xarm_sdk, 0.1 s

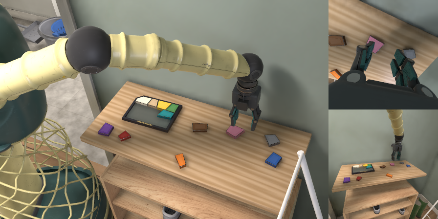R 944 -108 76, 0 0 -100, 94 -33 -1, 55. Base. Camera 840 -1040 1076, -12 70 -71, 99 8 -10
arm.set_servo_cartesian([943.8, -108.3, 75.9, -179.7, 0.0, 70.6])
arm.set_gripper_position(418)
base.move(0.0, 0.0, 0.0)

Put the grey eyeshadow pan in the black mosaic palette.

arm.set_servo_cartesian([972.8, -117.2, 68.5, -180.1, 0.2, 79.6])
base.move(0.2, 0.0, 0.0)
